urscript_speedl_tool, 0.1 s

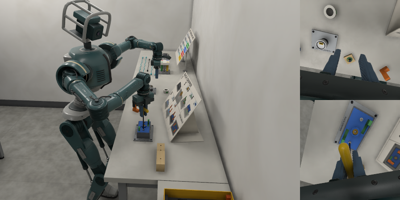R -25 697 1212, 1 100 0, 81 -1 58, 13. L 60 672 1731, 0 100 0, -4 0 -100, 42. Base. Camera 851, 1 45 89, 100 -2 0

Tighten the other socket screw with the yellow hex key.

speedl(in_tool([-0.002, -0.005, 0.000, -0.01, 0.02, -2.09]), a=5) # right
rq_move(254) # right
speedl(in_tool([0.000, 0.000, 0.000, 0.00, 0.00, 0.00]), a=5) # left
rq_move(157) # left
set_base([0.000, 0.000, 0.00])
